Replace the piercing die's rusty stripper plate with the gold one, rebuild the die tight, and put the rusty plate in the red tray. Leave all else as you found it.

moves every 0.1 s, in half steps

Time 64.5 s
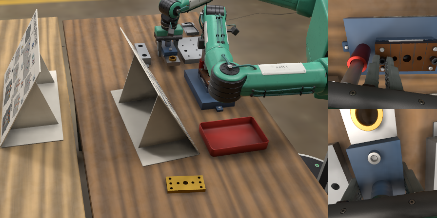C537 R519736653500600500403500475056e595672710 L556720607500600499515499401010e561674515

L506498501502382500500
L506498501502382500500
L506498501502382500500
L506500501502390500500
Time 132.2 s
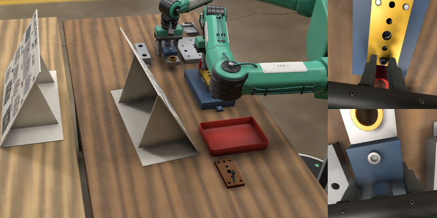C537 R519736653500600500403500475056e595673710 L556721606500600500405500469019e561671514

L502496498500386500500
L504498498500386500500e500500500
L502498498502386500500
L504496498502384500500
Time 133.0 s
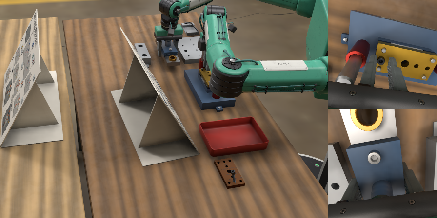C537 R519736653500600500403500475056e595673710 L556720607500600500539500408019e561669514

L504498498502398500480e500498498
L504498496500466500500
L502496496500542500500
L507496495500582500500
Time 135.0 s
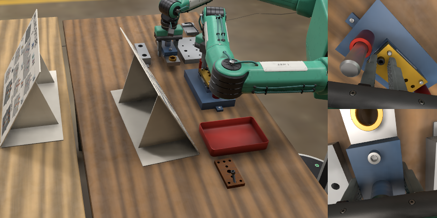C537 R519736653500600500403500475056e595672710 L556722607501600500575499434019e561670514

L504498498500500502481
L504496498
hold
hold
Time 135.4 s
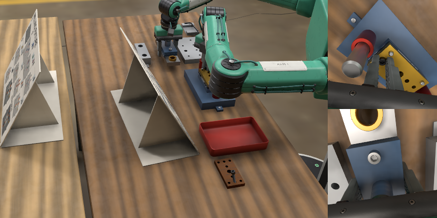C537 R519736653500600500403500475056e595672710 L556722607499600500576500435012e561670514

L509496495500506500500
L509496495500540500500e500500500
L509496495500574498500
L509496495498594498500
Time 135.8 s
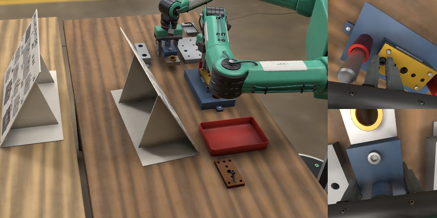C537 R519736653500600500403500475056e595672710 L556722607500600500549501413012e561670514

L509496495498598500500
L509496495498598500500e500500504
L509496495498592500500
L509496495498560498500
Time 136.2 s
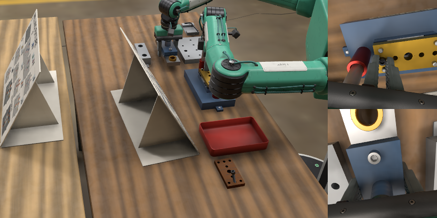C537 R519736653500600500403500475056e595672710 L556722607499600500486500401012e561670514

L509496495498526498500
L507496495
hold
L507496495500502500514
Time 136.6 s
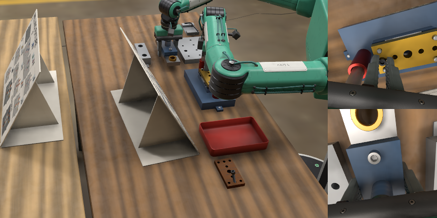C537 R519736653500600500403500475056e595672710 L556722607500600500482500402012e561671514

L507496495500502500507
L507494495
hold
L502494498500500500507
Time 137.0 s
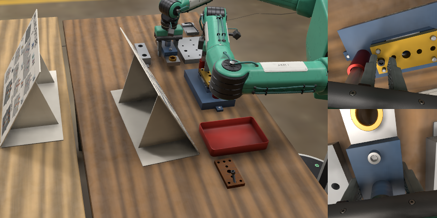C537 R519736653500600500403500475056e595672710 L556721606500600500481500402021e561670514

L503480494
L504464484500502500500
L499468454500510500500
L494482421500520500500
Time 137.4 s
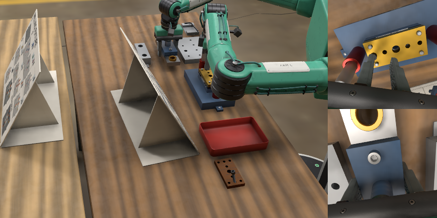C537 R519736653500600500403500475056e595672710 L556716600500600500476500403026e562668510

L493492399500524500500
L493496393500526500500e534502403
L493496393498526500500e538500407
L495496393498526502500e544502406
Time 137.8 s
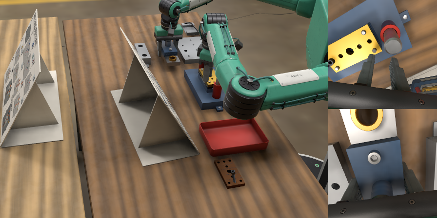C537 R519736653500600500403500475056e595672710 L554716579500600500458500409026e569669490

L499496393500526502500
L505498392500526500500
L511496393498526500500
L515496393498526500500
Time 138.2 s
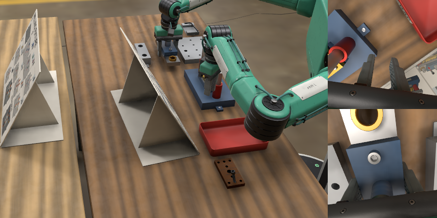C537 R519736653500600500403500475056e595672710 L554716559500600500444500417026e581670470

L519496393498526500500
L521496394498524500500
L523496394498524500500
L521496394500526500500e587502433
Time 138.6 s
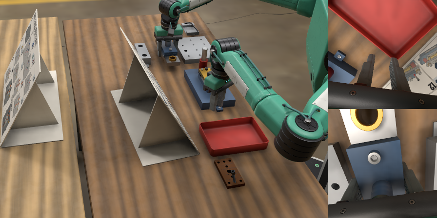C537 R519736653500600500403500475056e595672710 L558715534500600500428500431026e598672453

L521496396500526500500e589496441
L523496396498526500500
L523496396498526500500
L523496394498526500500
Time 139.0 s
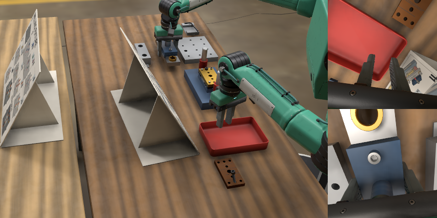C537 R519736653500600500403500475056e595672710 L562715515500600500417500444026e618672441

L523496394500526500500
L523494396500526500500
L521496396498526500500
L521496396498526502500
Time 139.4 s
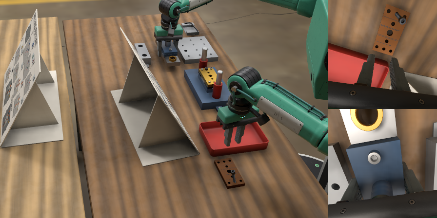C537 R519736653500600500403500475056e594672710 L566715490500600500407501462026e638673435

L520496402498524502500
L519498412498522500500
L514508441498514500500
L509516471500506500500
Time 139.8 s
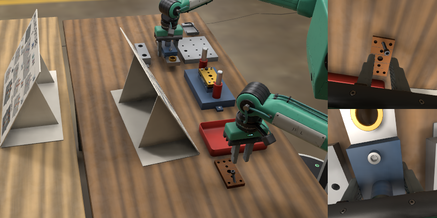C537 R519736653500600500403500475056e594672710 L569716475500600500403500475026e652673433

L505512490
hold
hold
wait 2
L504498502
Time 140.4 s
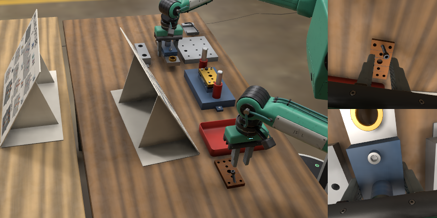C537 R519736653500600500403500475056e594672710 L569718474500600500403500475026e653673433

L506498505
hold
L504496502
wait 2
L504496500500534500500
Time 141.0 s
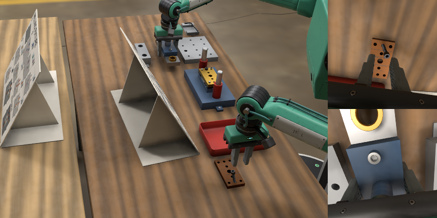C537 R519736653500600500403500475056e594672710 L569718474500600500403500475026e653673433

L504496500500564500500
L504498502500578502500
L504500502500574502503
L498510504498548500500
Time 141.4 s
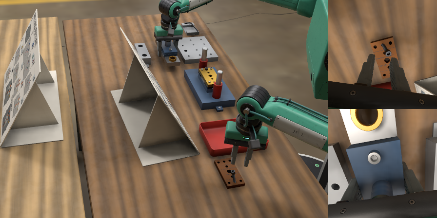C537 R519736653500600500403500475056e594672710 L569718474500600500403500524029e653672433

L491522505498518500495
L489528507
L491526505
L496522504
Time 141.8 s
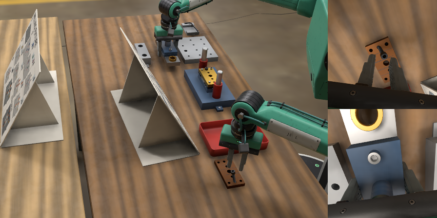C537 R519736653500600500403500475056e594672710 L567724475500600500405500532024e650672433

L500518502
L502514502
L504512500
L504508500
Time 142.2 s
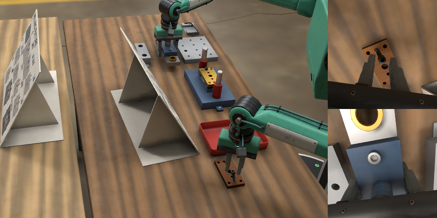C537 R519736653500600500403500475056e594672710 L566728476500600500405500532024e649672433

hold
hold
L504496500502500500476
hold
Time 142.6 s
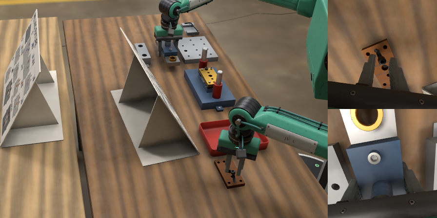C537 R519736653500600500403500475056e594672710 L566728476500600500405500532014e649672433

L504496500
hold
L504496500
L510494497
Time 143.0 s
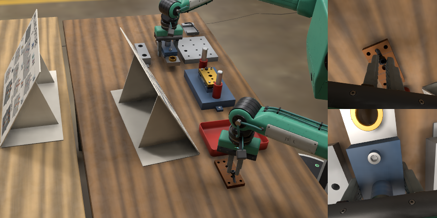C537 R519736653500600500403500475056e594672710 L567728475501600500405501532013e650672433

L519492494e510506497
L519484494e510506497
L514474497e502504498
L508460499e494500499
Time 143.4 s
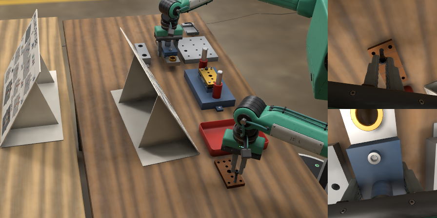C537 R519736653500600500403500475056e594672710 L569725474500600501405500532012e653673433

L506452499498500500500e490502501
L504450500
L504456502
L504472500
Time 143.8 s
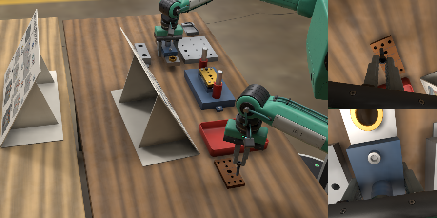C537 R519736653500600500403500475056e594672710 L569716474500600500405500532012e652673433

hold
L504496500
hold
L504496504
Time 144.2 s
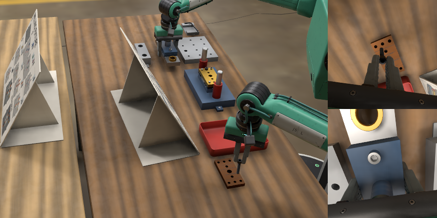C537 R519736653500600500403500475056e594672710 L569715474500600500405500532012e652673433

L501494524500488502500
L497490548500474502500
L492486574500462500500
L490482592502452500500
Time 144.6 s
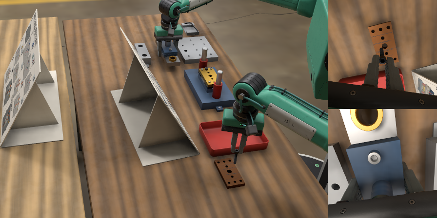C537 R519736653500600500403500475056e594672710 L568714483500600500401500516012e645673433

L489482603502446500500
L489482607502442500500
L489480609502442500500
L491480608500442500500e398488538
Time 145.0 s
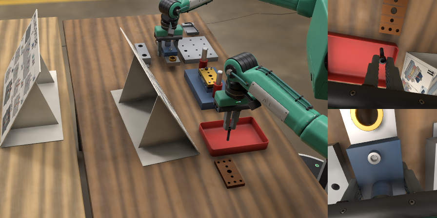C537 R519736653500600500403500475056e594672710 L564710508500600500404500471012e627673438

L491480608500442500500e397484544
L489480607502442500500e396484553
L489482607502442500500e397488560
L489480607502442502500e400482568
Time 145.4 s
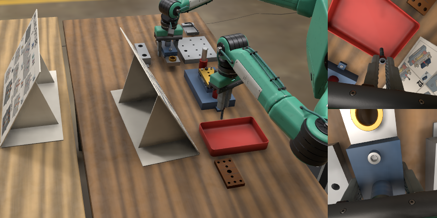C537 R519736653500600500403500475056e594672710 L561707530501600500424500434012e606669448

L489480607502440502500
L489480607502440500500
L489480607502442500500
L489480607502442500500
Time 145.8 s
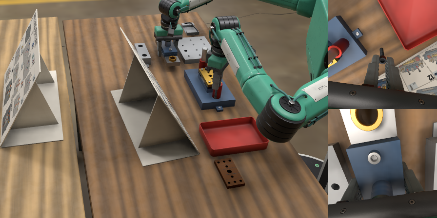C537 R519736653500600500403500475056e594672710 L557703552500600500458500409012e587665463

L491482606502442500500
L491482606502442500500e436474592
L491482606500442502500
L493484602500442502500
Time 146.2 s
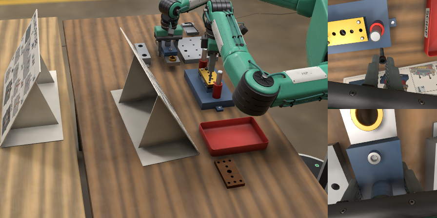C537 R519736653500600500403500475056e595672710 L555700575500600499499499400012e573660483

L514500582502446502500
L532514556502450502500
L543522531502460500500
L541522514502472500500
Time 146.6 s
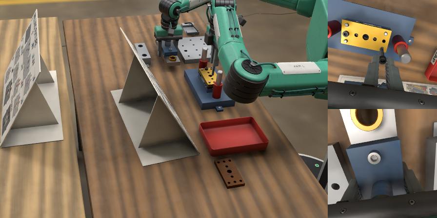C537 R519736653500600500403500475056e595672710 L560703586500600500531500405012e568658494

L526512505502486500500
hold
L504498498
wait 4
L504498496
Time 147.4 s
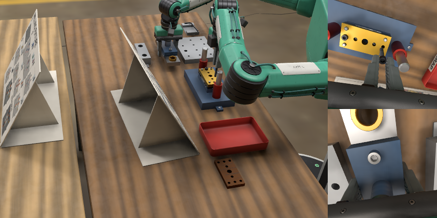C537 R519736653500600500403500475056e595672710 L562705586500600500535500406012e568659494

L504498496500498500500
hold
hold
L502510496
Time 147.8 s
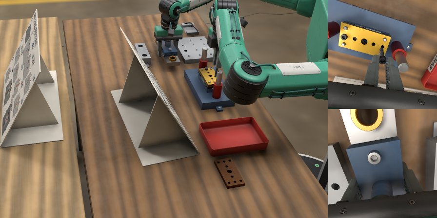C537 R519736653500600500403500475056e595672710 L562705586500600500536500407012e568659494

L501522494
L501526494
L501520494
L504516496
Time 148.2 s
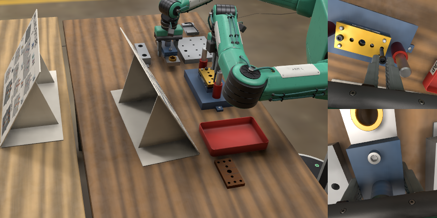C537 R519736653500600500403500475056e595672710 L561710585500600500536500407012e568662493

L504514498e500502498
L504508500e500498500
Le498504504
hold
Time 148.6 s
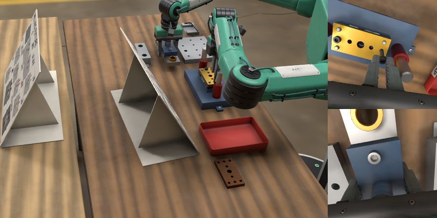C537 R519736653500600500403500475056e595672710 L561712585500600500536500407012e568662492

hold
L504498498
hold
L502504498
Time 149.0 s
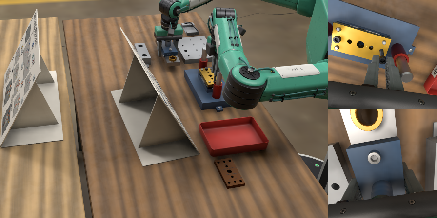C537 R519736653500600500403500475056e595672710 L561712585500600500536500407012e568663493

L504522500
L504536500
L504538500
L504528500500522500500
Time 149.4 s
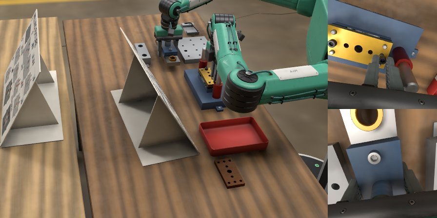C537 R519736653500600500403500475056e595672710 L561719585500600500536500407012e568666493

L504512500500566502500
L506504497500600502500e500506500
L506502497500614500500
L506502497498616500500
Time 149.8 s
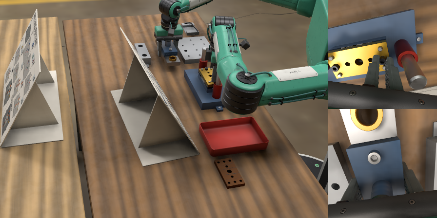C537 R519736653500600500403500475056e595672710 L561720586499600501476501403011e567668493

L506502497498618500500
L506502497498618500500e497508506
Re495506493 L506502497498618500500
L506502497498618500500e500502504
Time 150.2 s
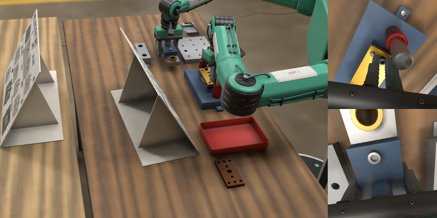C537 R519736653500600500403500475056e594672710 L561720586500600501412500453011e567669493

Re495506493 L504502496498616500500
L504502496498616502500
L504502496498618502500
L504502496498616502500
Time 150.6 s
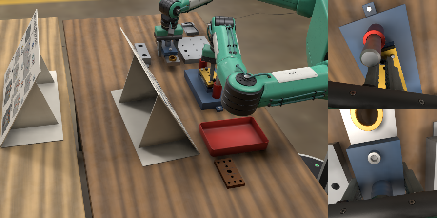C537 R519736653500600500403500475056e595673710 L561720586500600500406500534011e567669493

L504502498498616500500
L504502498498618500500
L504502498500618500500
L504502498500596500500e500504498
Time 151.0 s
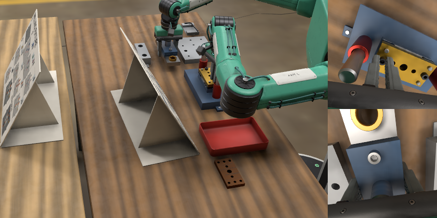C537 R519736653500600500403500475056e595673710 L561720586500600500462500593011e567671493

Re495500493 L504502498500552500500
Re495500493
Re495496493
Re494498495 Le498514502
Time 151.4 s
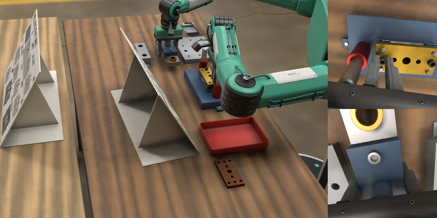C537 R519736653500600500403500475056e595673710 L562720586500600500484500599011e567670493

hold
hold
Re495494493 Le500506500
hold
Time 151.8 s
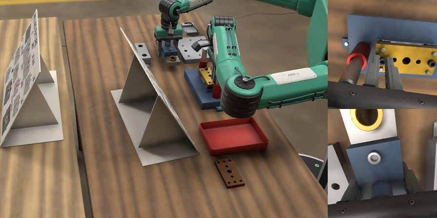C537 R519736653500600500403500475056e595673710 L562720586500600500484500599011e567671493

hold
hold
L504502498500454500515
L504500498500408500508
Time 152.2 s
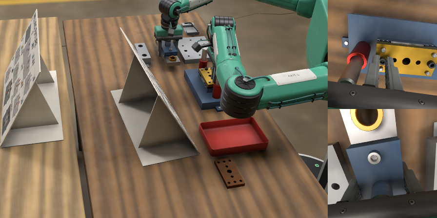C537 R519736653500600500403500475056e595673710 L561720586500600500473500596014e567671493

L504502498500384500500e498496502
L504496498500382500500
L504496498502384500500
L506498499500384500500e500496500
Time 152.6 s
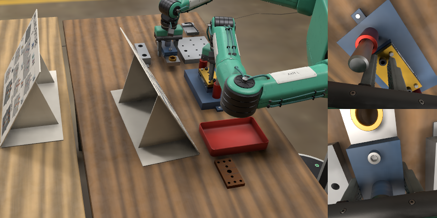C537 R519736653500600500403500475056e594672710 L562721586500600500411500545019e567671493

L504496500500384500500
L504498500500384500500
L502498500502384500500
L504498498502384500500e500498502
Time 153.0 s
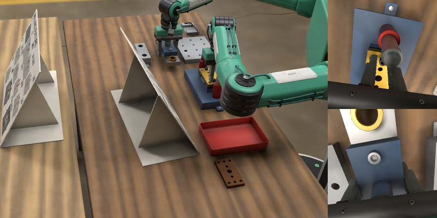C537 R519736653500600500403500475056e595673710 L562721586500600500403500474019e567669493

L504498498500384500500
L502496498500384500500e500492502
L502498498502384500500
L504498498502384500500
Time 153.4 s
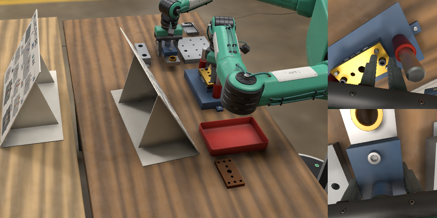C537 R519736653500600500403500475056e595673710 L562721586500600500464500407019e567668493

L504498498500384500500e500494502
Re495494493 L504496500500384500500
L504496500500384500500
L504496498502384500500
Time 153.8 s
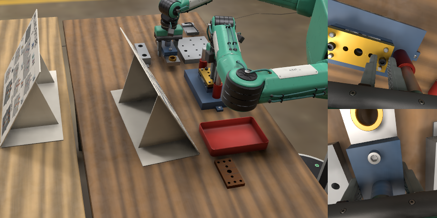C537 R519736653500600500403500475056e595672710 L562720586500600500546500411019e567665493

L504500498502384500500
L502496498502400500481
L504496498500478500500
L504496498500562500500
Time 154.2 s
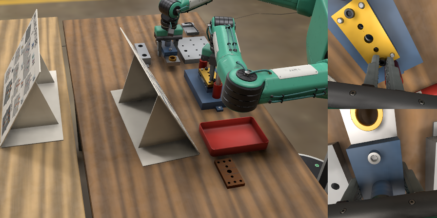C537 R519736653500600500403500475056e595672710 L561721586500600500587500450012e567666493

L504496498500606502500
L504496498500616502500e500504502
L504496498498616502500
L504496498498616500500
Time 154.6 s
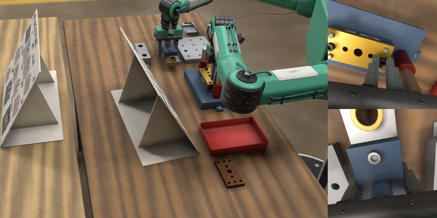C537 R519736653500600500403500475056e595673710 L562721586500600500526500403012e567667493

L504496498500616500500
L504496498500616500500e500504502
Re495490493 L504496498500616502500
L504496498500616502500e500506504
